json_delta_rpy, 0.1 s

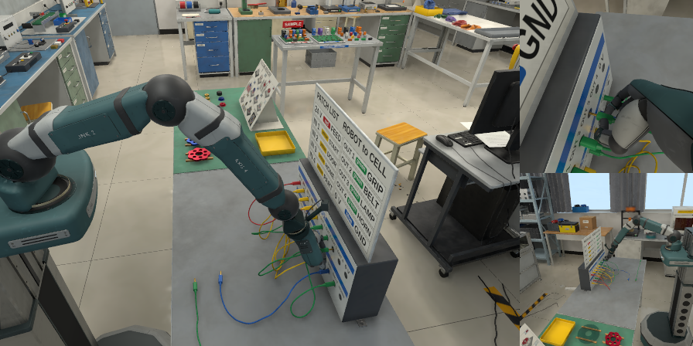R 718 -175 159, 65 41 -64, -15 -76 -63, 2, tips 19 35 106, 18 58 108, 7 45 63. Base. Camera 333 -722 889, 27 77 -58, 95 -32 1

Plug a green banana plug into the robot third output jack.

{"arm": {"grip": 0.00}}
